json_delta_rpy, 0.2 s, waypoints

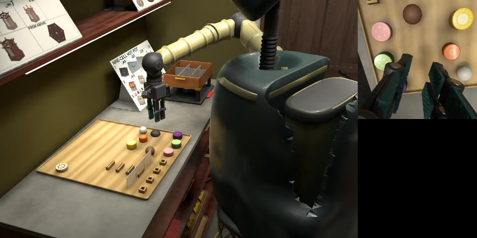R 564 9 152, 0 -1 -100, 100 4 0, 26. Base. Camera -477 794 828, 66 -58 -47, -67 -74 -3

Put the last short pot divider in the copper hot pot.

{"arm": {"position": {"x": -28.0, "y": 47.8, "z": -6.2}, "rotation": {"roll": 0.6, "pitch": 0.0, "yaw": 6.0}}}
